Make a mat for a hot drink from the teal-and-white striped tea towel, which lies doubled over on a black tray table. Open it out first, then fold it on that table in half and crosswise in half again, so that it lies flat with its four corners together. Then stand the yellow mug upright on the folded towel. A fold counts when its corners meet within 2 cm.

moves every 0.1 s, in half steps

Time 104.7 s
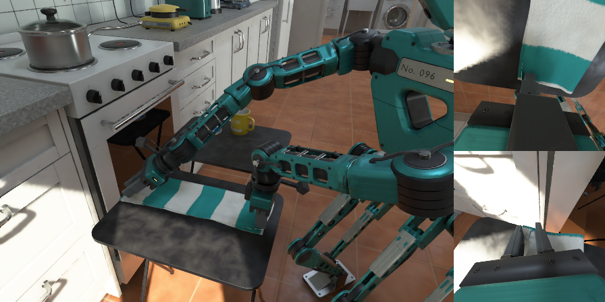C533 R427644411421560491488500599026e524573450 L524647379500600500533500594000e574571330

R500514500 L492504477
L494506486
R500502500 L497506494
hold
L500502500
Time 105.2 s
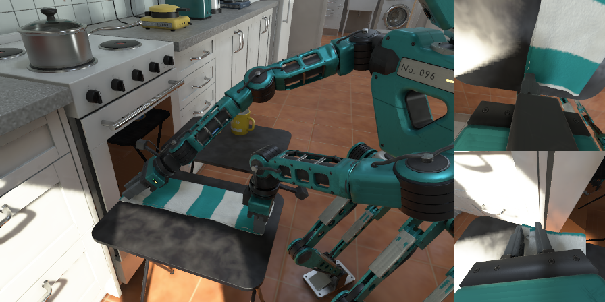C533 R427645411421560491488500599026e525574448 L523648377500600500533500594000e575571329

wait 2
R500500500500500500490
R500500500500500500490
R500500500500500500490
R500500500500500500492
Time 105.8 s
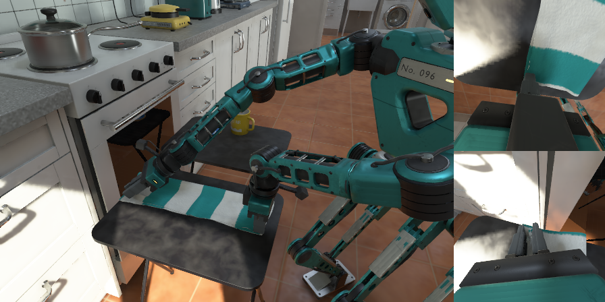C533 R427645411421560491488500599016e525574448 L523648377500600500533500594000e575571329

R500500500500500500492
R499500501500500500492
hold
hold
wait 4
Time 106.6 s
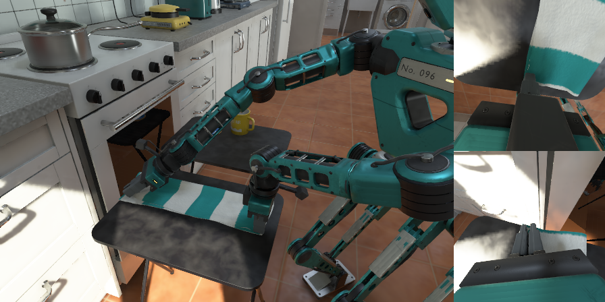C533 R427645411421560491488500599007e525574448 L523648377500600500533500594000e575571329

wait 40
R499500496
R494498491
R493500487
R492498489
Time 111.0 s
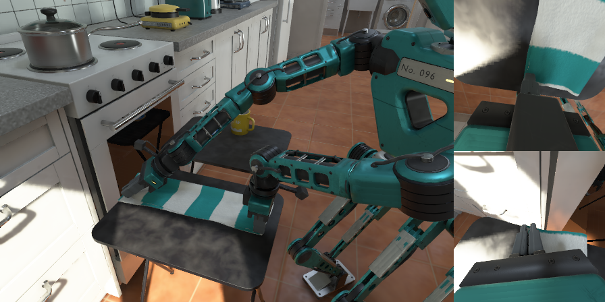C533 R426645409421560491488500599007e525575445 L523648377500600500533500594000e575571329

R493498490
R493498493
R497500494
hold
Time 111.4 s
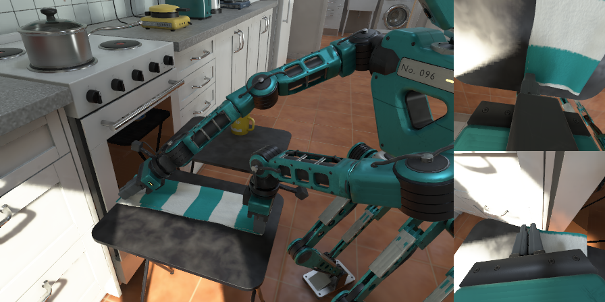C533 R425645407421560491488500599007e526577442 L523648377500600500533500594000e575571329

hold
hold
R500500500500500500523
hold
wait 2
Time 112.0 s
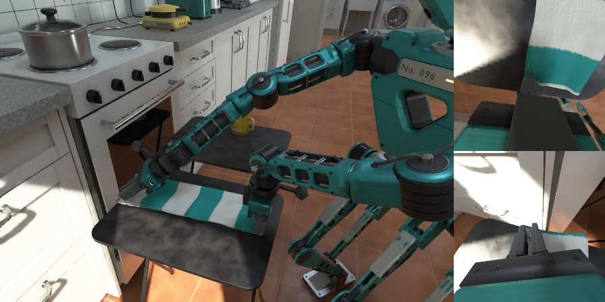C533 R425645407421560491488500599017e526576442 L523648377500600500533500594000e575571329

hold
hold
hold
R499500499
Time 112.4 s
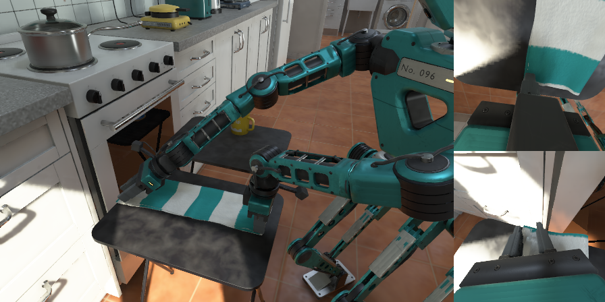C533 R425644407421560491488500599030e526576442 L523648377500600500533500594000e575571329

hold
R500498497
R500490494
R501478493
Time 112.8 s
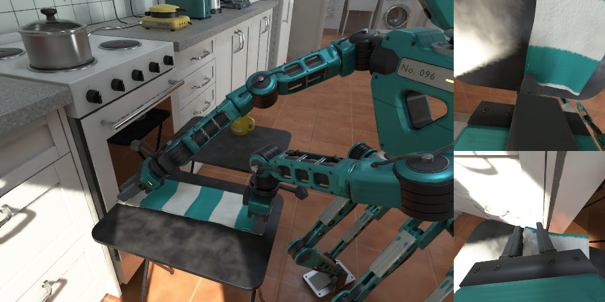C533 R425643406421560491488500599030e526576442 L523648377500600500533500594000e575571329

R503472492
R503474494
R501484496
R500494500
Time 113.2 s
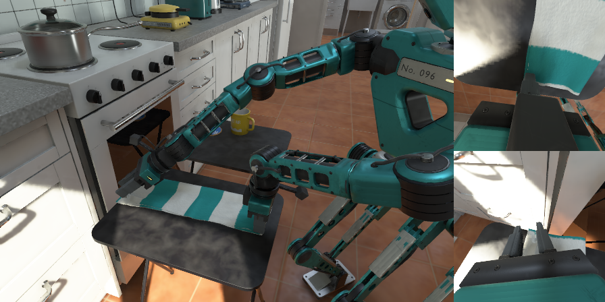C533 R425638405421560491488500599030e524571445 L523648377500600500533500594000e575571329

hold
hold
R499508501
R499516504
R499522504
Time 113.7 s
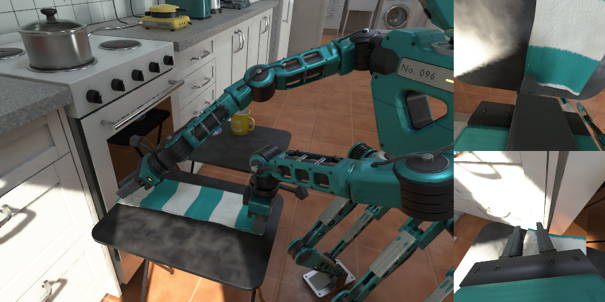C533 R425640406421560491488500599030e525573445 L523648377500600500533500594000e575571329

R500524506
R500522506
R499518504
R499510504
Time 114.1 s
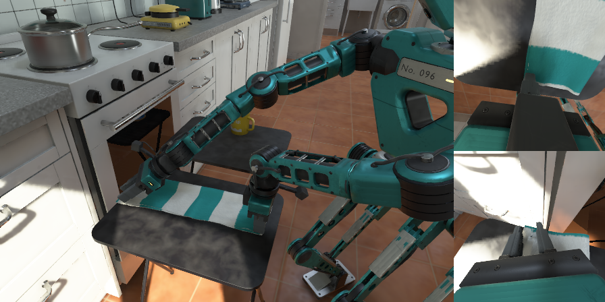C533 R425644407421560491488500599030e526577442 L523648377500600500533500594000e575571329

hold
R500502500
hold
hold
